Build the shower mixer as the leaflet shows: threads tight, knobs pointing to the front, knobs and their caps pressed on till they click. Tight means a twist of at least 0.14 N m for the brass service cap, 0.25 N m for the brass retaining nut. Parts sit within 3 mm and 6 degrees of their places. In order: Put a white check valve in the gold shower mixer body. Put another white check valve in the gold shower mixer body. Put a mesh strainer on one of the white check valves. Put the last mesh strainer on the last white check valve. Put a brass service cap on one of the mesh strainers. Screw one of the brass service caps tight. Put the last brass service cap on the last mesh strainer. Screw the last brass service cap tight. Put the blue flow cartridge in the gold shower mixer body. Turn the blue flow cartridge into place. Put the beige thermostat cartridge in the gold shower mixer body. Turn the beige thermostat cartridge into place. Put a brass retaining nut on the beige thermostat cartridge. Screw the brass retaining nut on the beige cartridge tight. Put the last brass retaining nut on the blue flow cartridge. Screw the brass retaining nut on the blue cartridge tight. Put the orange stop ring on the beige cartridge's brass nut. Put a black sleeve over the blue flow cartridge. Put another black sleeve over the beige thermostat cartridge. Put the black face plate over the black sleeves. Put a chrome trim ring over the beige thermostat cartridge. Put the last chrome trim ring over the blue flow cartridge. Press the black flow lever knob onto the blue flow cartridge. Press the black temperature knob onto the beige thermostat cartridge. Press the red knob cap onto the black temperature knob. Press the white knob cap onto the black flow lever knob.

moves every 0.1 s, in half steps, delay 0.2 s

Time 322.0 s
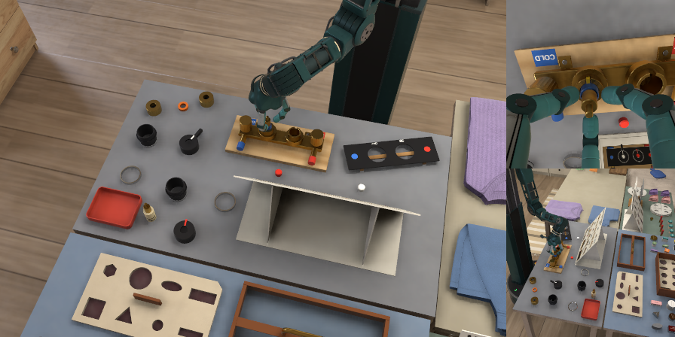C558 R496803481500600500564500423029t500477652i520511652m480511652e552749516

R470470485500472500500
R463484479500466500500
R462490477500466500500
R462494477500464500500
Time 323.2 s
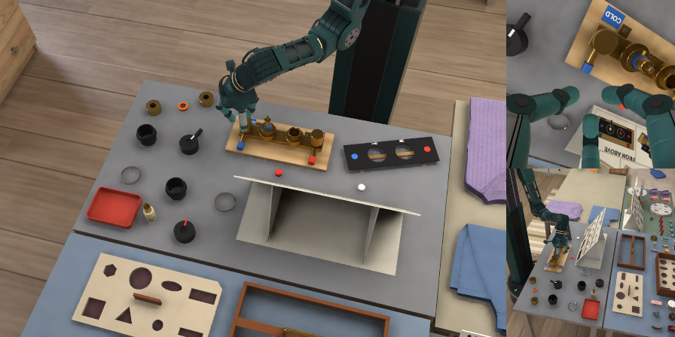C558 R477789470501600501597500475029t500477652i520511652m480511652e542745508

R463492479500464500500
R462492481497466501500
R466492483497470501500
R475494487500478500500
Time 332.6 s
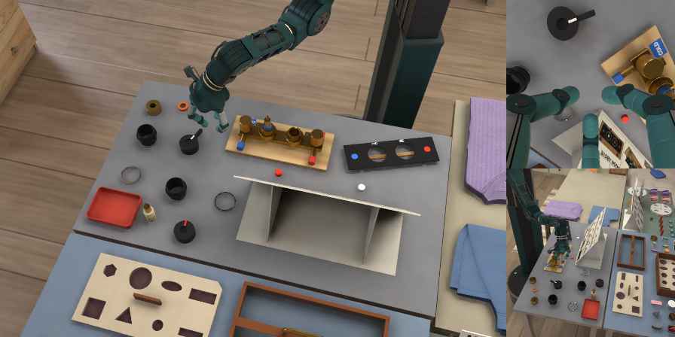C558 R460786467500600500599500514029t500477652i520511652m480511652e523739516

R528500462500490500500 B500500477
R528500462500490500500 B500500477
R527500464500490500500 B500500477
R527500464500490500500 B500500478
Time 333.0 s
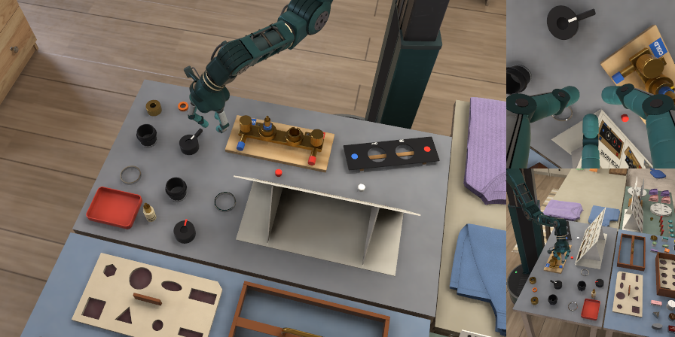C558 R460786466500600500599500514029t500477652i520511652m480511652e523739516

R527500464498492499500 B500500478
R524500465498492499500 B500500479
R523500467500492500500 B500500479
R523498467500490500500 B500500479
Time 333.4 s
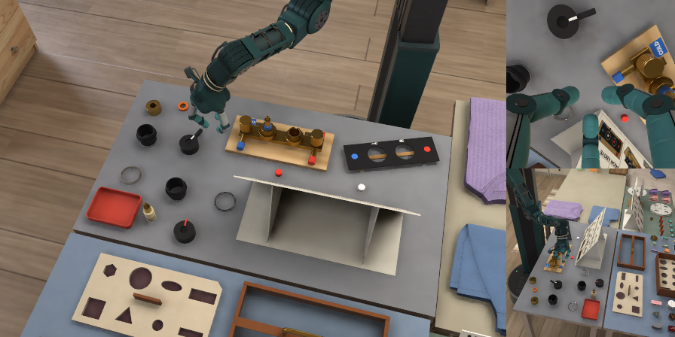C558 R461786466500600500599500514029t500477652i520511652m480511652e523738516

R525498468500490500500 B500500479
R525500468500492500500 B500500480
R525500468500492500500 B500500481
R522500469498492499500 B500500481
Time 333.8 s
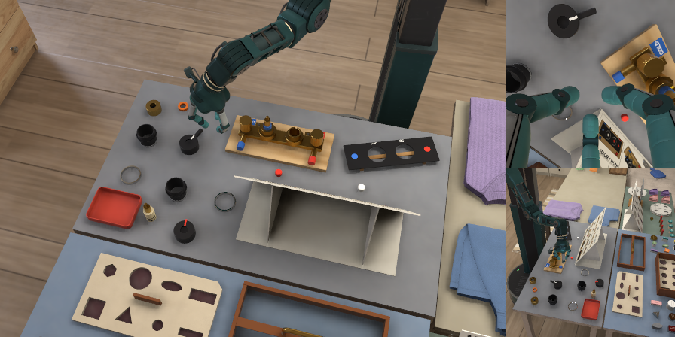C558 R461786466500600500599500515029t500477652i520511652m480511652e522737517

R521500470498492499500 B500500481
R521500470500492500500 B500500482
R521500470500492500500 B500500483
R521500472500494500500 B500500483
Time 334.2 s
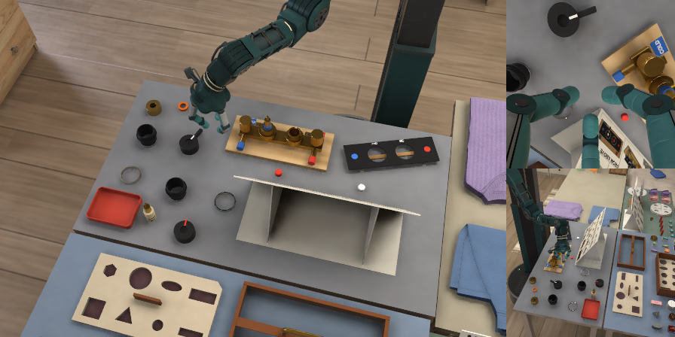C558 R461786466500600500599500515029t500477652i520511652m480511652e522737517

R521500472500494500500 B500500483
R520500474500494500500 B500500484
R520500474500494500500 B500500485
R519500476500494500500 B500500486
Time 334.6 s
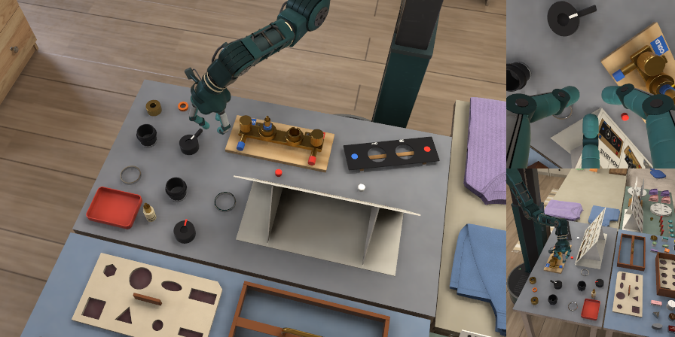C558 R461786465500600500599500515029t500477652i520511652m480511652e522736517

R519500476500492500500 B500500486
R517500479 B500500486
R517500479500494500500 B500500486
R515500479500494500500 B500500487
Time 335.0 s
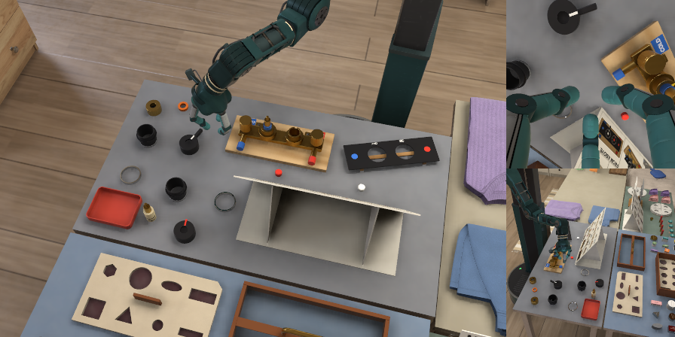C558 R462786465500600500599500516029t500477652i520511652m480511652e522736517

R515500479498494499500 B500500488
R514498480498496499500 B500500489
R514498480500496500500 B500500490
R513500482500496500500 B500500490
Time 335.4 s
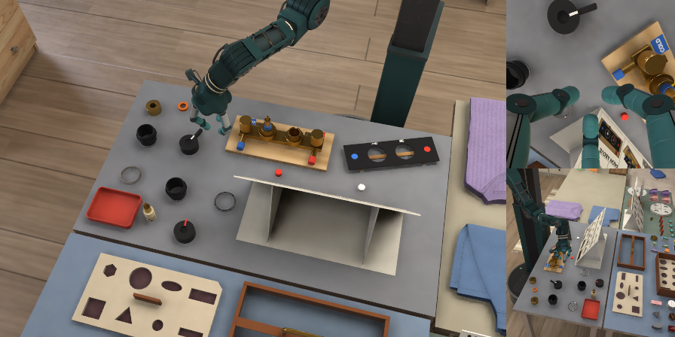C558 R462786465500600500599500516029t500477652i520511652m480511652e522735517

R513500484500494500500 B500500490
R512500486 B500500491
R512500486500496500500 B500500492
R509500487 B500500493
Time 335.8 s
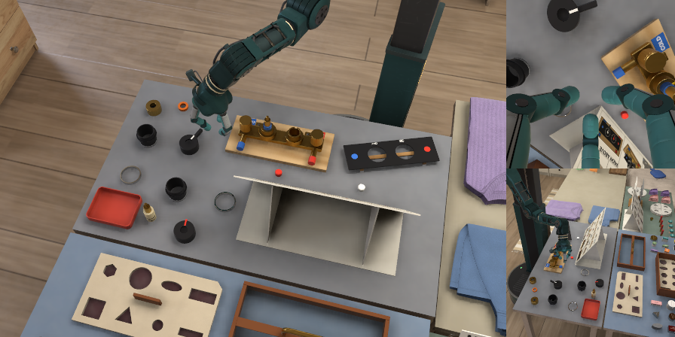C558 R462786464500600500599500516029t500477652i520511652m480511652e522735517

R509500487500496500500 B500500493
R509500487500496500500 B500500494
R510500489 B500500494
R506498492500498500500 B500500495
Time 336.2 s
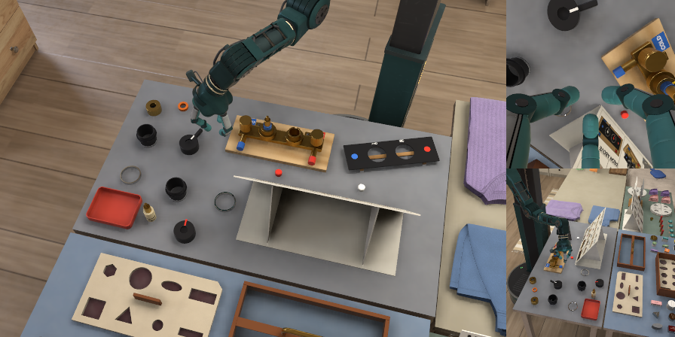C558 R462786463500600500599500517029t500477652i520511652m480511652e522734516

R505500494 B500500495
R506500492500498500500 B500500496
R506500492500498500500 B500500497
R505500494 B500500498
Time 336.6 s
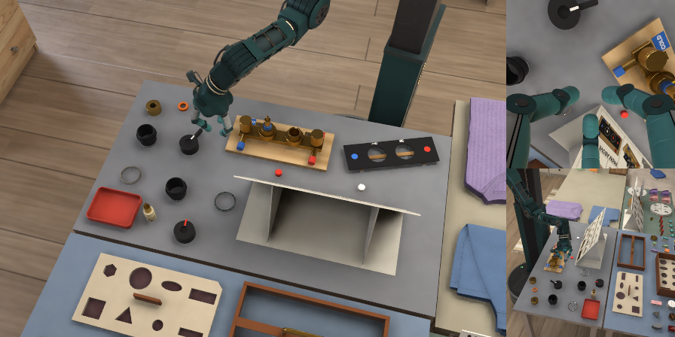C558 R463786463500600500599500517029t500477652i520511652m480511652e522734516

R504500496500498500500
R504500496 B500500499
hold
R504500497 B501500500
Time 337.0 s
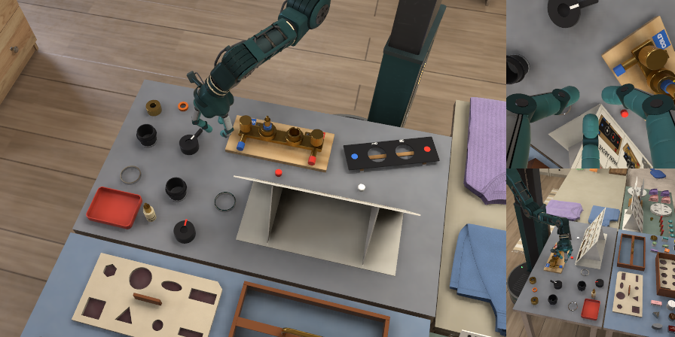C558 R463786463500600500598500517029t500477652i520511652m480511652e522734516

R506500496 B503500500
R509500496 B505500500
R511500496 B506500500
R513500496 B507500500
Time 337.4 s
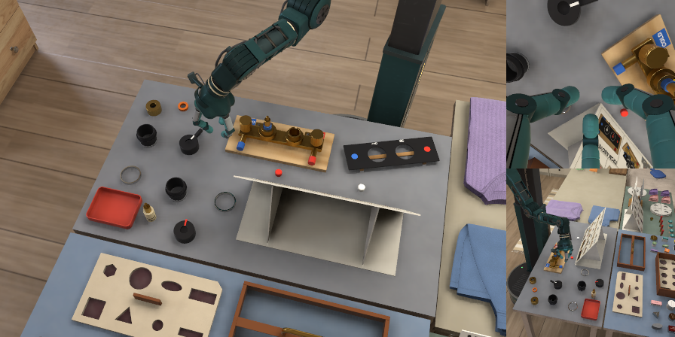C558 R464786462500600500598500518029t500477652i520511652m480511652e522734516

R517500493 B509500500
R521500490 B511500500
R521500490 B512500501
R521500488 B513500501
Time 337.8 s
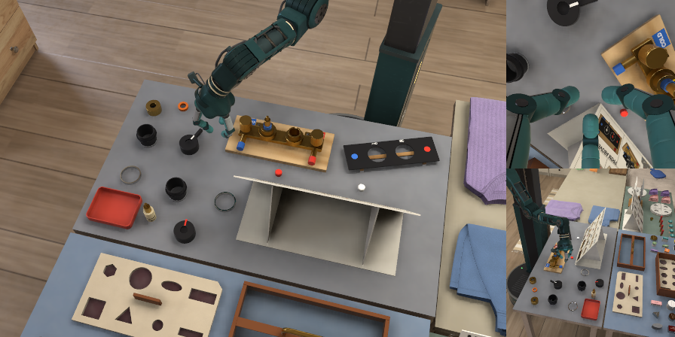C558 R464786462500600500598500518029t500477652i520511652m480511652e521734517

R524500487 B514500500
R527500487 B516500500
R529500487 B516500500
R530500486 B517500500
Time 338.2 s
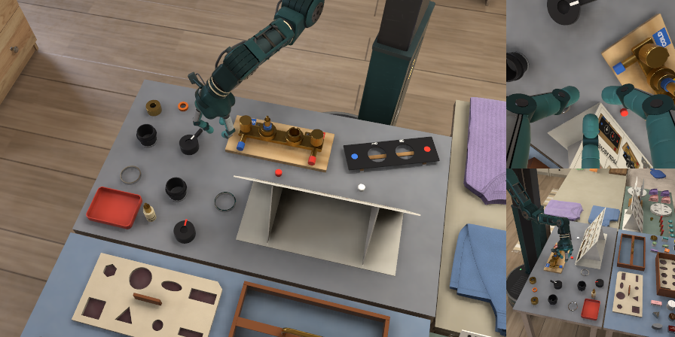C558 R464786462500600500598500518029t500477652i520511652m480511652e519735519

R530500486 B517500500
R532500485 B517500500
R531500487 B517500500
R531500487 B517500500
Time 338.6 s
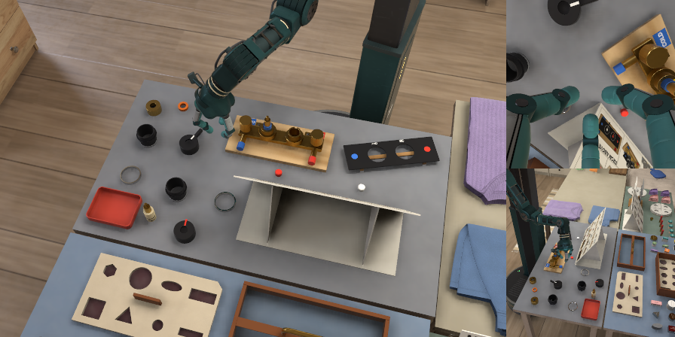C558 R464786462500600500598500518029t500477652i520511652m480511652e515736521

R530500486 B517500500
R530500486 B516500500
R527498487 B516500500
R527498487 B515500500
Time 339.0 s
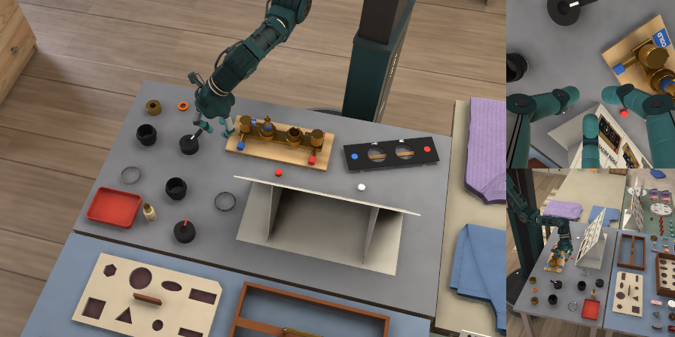C558 R464786462500600500598500518029t500477652i520511652m480511652e512736523

R524500487 B514500500
R523500489 B512500500
R521500490 B511500500
R518498491 B510500500
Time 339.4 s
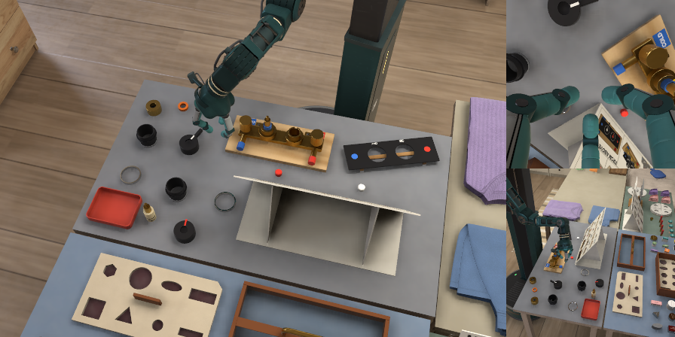C558 R464786462500600500598500518029t500477652i520511652m480511652e509736525

R515500492 B509500500
R512500495 B507500500
R509500496 B505500500
R508500497 B503500500
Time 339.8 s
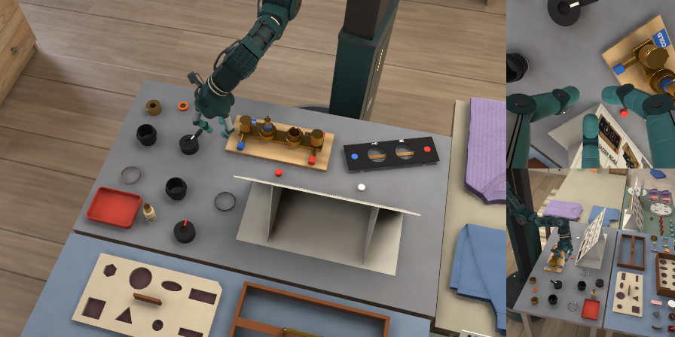C558 R464786462500600500598500518029t500477652i520511652m480511652e506736526

B502500500
R502500501
B500500501
B500500502
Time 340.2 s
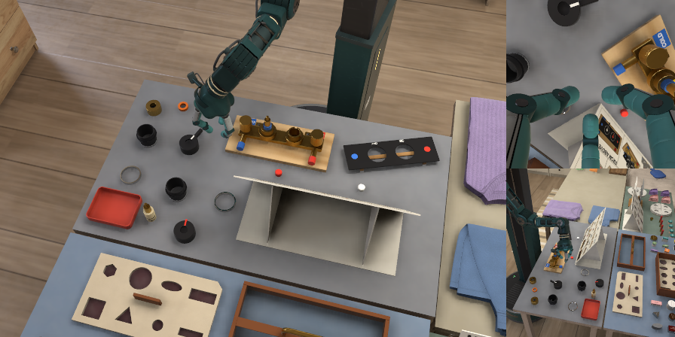C558 R463786462500600500598500518029t500477652i520511652m480511652e506736526

B501500503
B501500504
R499500502 B501500505
R496500503500502500500 B501500506
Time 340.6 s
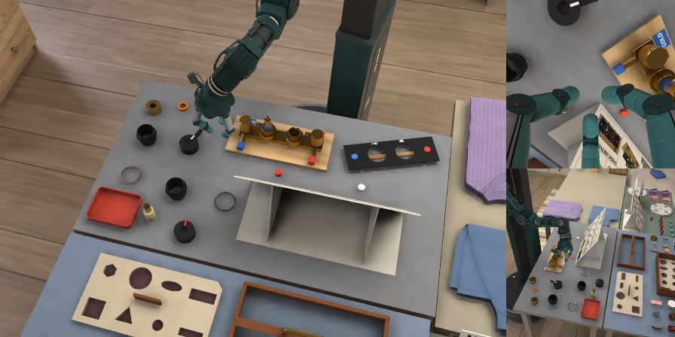C558 R464786462500600500598500518029t500477652i520511652m480511652e505736526

R496500504 B501500507
R496498504500502500500 B501500508
R495500506500502500500 B501500509
R492500507500504500500 B502500509
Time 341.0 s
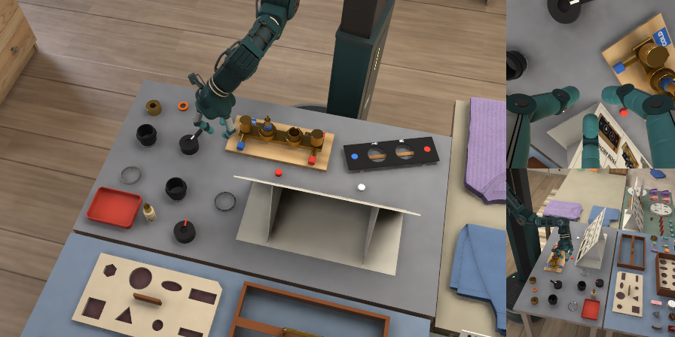C558 R464786461500600500598500519029t500477652i520511652m480511652e505736526

R491500509 B502500510
R491500509500504500500 B502500511
R491500509500504500500 B502500512
R491500509500504500500 B503500512
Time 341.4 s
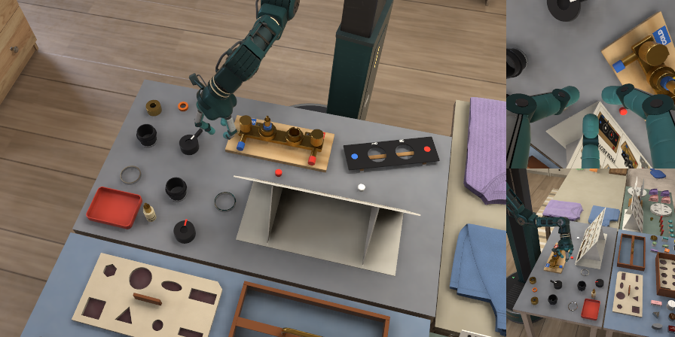C558 R465786461500600500598500519029t500477652i520511652m480511652e505736526

R488500510500504500500 B503500513
R487500512500504500500 B503500514
R487500512500506500500 B502500515
R487500513500506500500 B503500516
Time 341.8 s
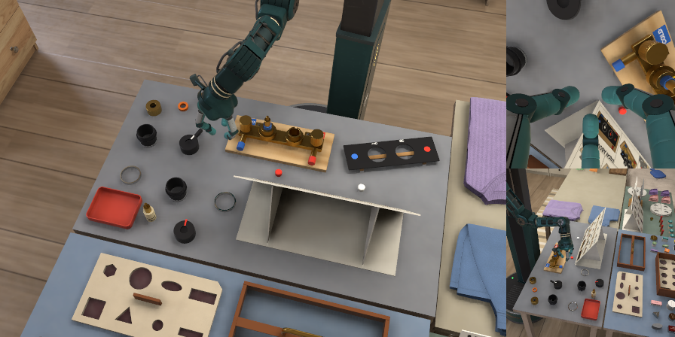C558 R466786461500600500598500520029t500477652i520511652m480511652e505737526

R487500513500506500500 B503500517
R487500513500506500500 B503500517
R484500514500506500500 B503500518
R481500515500506500500 B504500518
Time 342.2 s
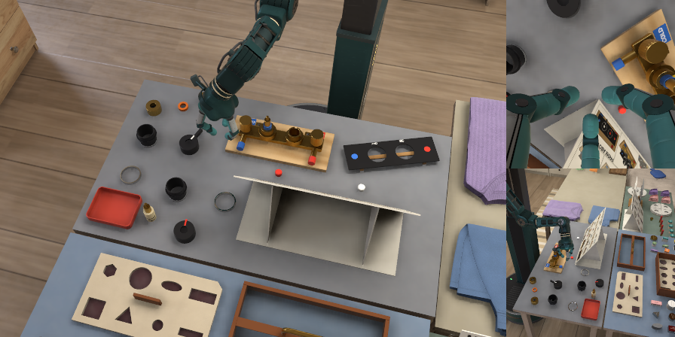C558 R466786460500600500598500520029t500477652i520511652m480511652e504737526

R480500517500506500500 B504500519
R480500517500508500500 B504500520
R480498517500508500500 B504500521
R482498518500508500500 B504500521
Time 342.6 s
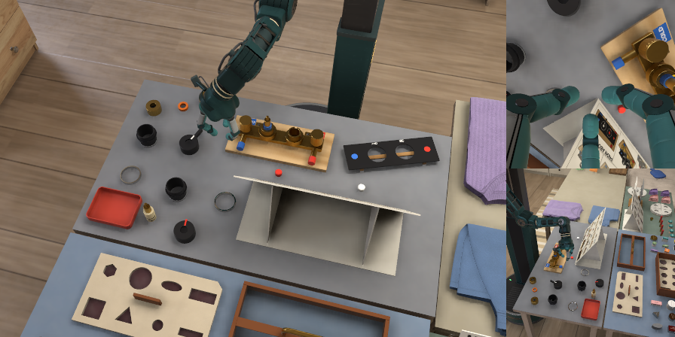C558 R467786460500600500598500521029t500477652i520511652m480511652e504738526

R482500518500508500500 B504500521
R479500519500508500500 B504500522
R477500520500508500500 B504500523
R477500520502508501500 B504500523
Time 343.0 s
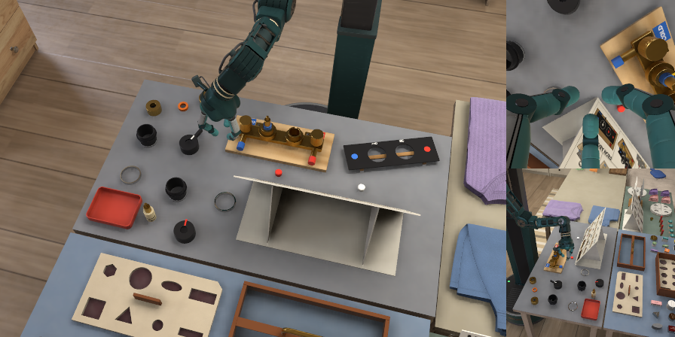C558 R467786460501600500598499521029t500477652i520511652m480511652e503739526

R477500520502510501500 B504500524
R477500520500510500500 B505500524
R477500520500508500500 B505500524
R476500521500508500500 B505500524
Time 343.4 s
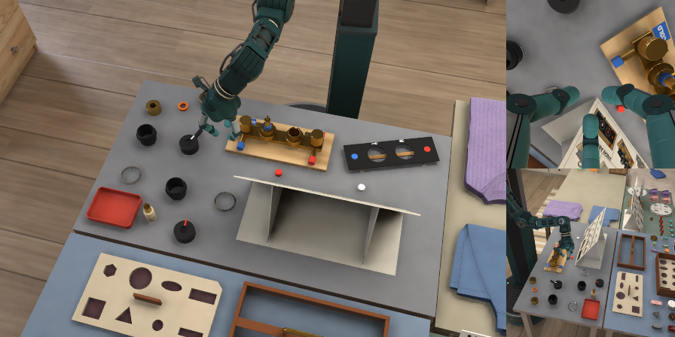C558 R468786459500600501598500522029t500477652i520511652m480511652e502739526

R475500523500510500500 B504500525
R475500523500510500500 B505500526
R476500521500510500500 B505500526
R475500523500510500500 B505500526
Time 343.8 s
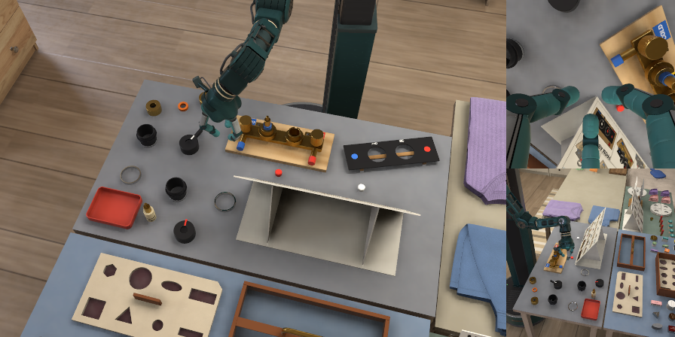C558 R468786459501600500597499522029t500477652i520511652m480511652e501740526

R472500524500510500500 B505500526
R472500524502510501500 B505500526
R472500524502510501500 B505500526
R473500522500510500500 B505500527
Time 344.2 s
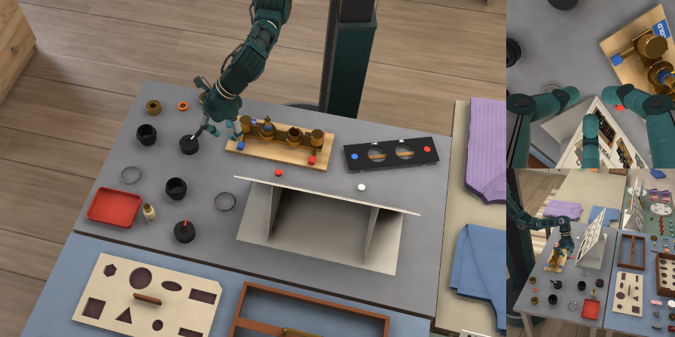C558 R469786459501600500597499523029t500477652i520511652m480511652e500741526

R473500522500510500500 B505500527
R473500522500510500500 B505500527
R472500524500512500500 B505501526
R472500524500512500500 B505501527
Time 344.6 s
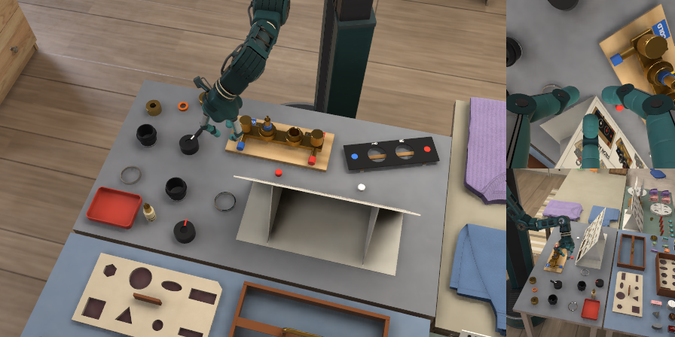C558 R469786459501600500597499523029t500477652i520511652m480511652e500742526

R470500525500510500500 B505501526
R470500523500510500500 B505501526
R472500524502510501500 B505501526
R472500524502510501500 B505501526
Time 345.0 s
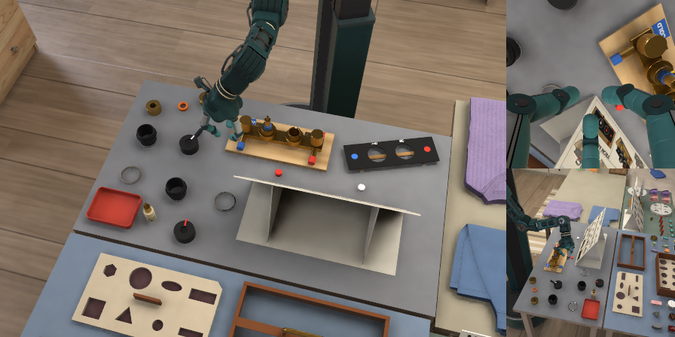C558 R469786459501600500597499523029t500477652i520511652m480511652e499743526

R472500524500510500500 B505501526
R473500522500510500500 B505501525
R473500522499510502500 B505501525
R473500522500510500500 B504501525
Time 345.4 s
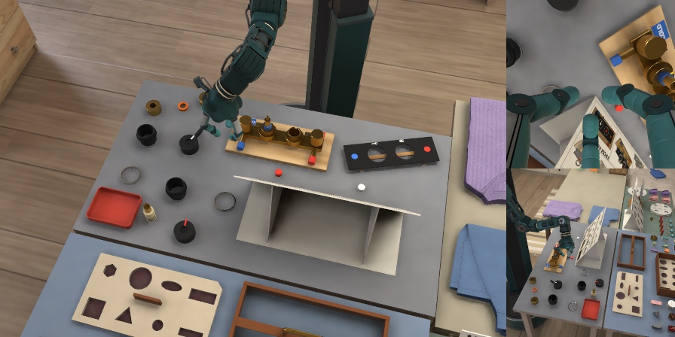C558 R469786459501600500597499523029t500477652i520511652m480511652e498744526

R472500524500510500500 B504501525
R473500522500510500500 B505501525
R473500522502510501500 B505501524
R473500522500510500500 B504501523
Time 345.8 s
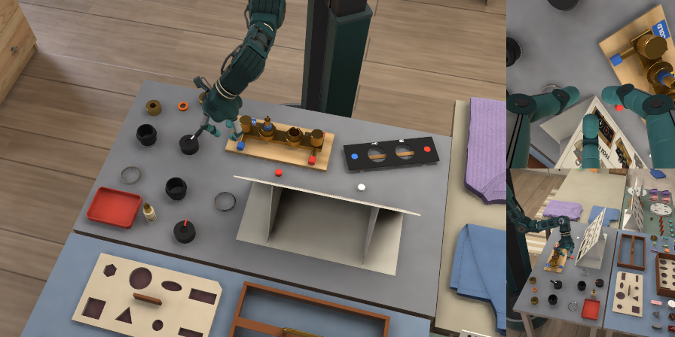C558 R469786459501600500597499523029t500477652i520511652m480511652e497745526

R473500522500510500500 B504501523
R476500521500510500500 B504501523
R477500520502510501500 B504501523
R475500519500510500500 B504501522
